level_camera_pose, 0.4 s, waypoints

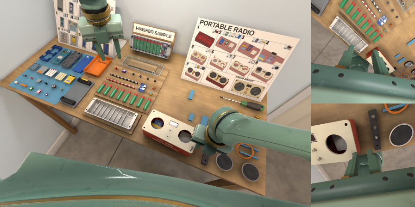R 167 539 147, -4 100 2, 92 5 -40, 21. L -150 338 398, 0 100 0, 99 0 17, 43. Base. Camera 638, 0 85 53, 100 0 0
R542635287496600502592505460021 L463585350500600500599500517043 B500500500

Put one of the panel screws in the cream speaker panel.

R552644286500600501592500462021 L463584350500600500599500517043
